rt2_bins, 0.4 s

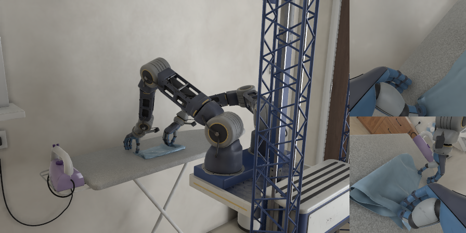R 752 -34 897, 6 5 -100, 12 99 6, 1, tips 13 35 102, 18 48 105, 4 50 104, -11 47 103. L 804 167 896, 10 1 -99, -99 -8 -10, 46, tips 13 -10 104, 17 -69 106, 3 -69 105, -10 -69 102. Camera -619 1012 1498, 76 -60 -25, -62 -79 0

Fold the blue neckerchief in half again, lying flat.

0 128 130 128 128 128 128 199 128 116 130 128 136 129 128 133 129 128 135 128 128 128 128 128 128 128 102 128 128 128 128 128 128 128 128 128 128 128 128
